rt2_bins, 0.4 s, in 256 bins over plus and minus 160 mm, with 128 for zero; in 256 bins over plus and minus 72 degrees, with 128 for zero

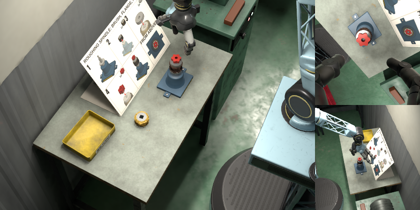R 567 -78 253, -1 0 -100, 76 -65 0, 82, tips 0 -56 176, 30 119 162, 0 49 178, -30 119 162. Camera 135 1018 1656, 23 -48 -85, -90 -43 0

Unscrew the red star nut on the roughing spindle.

0 129 132 121 128 128 101 113 128 128 128 128 130 126 128 131 129 128 130 126
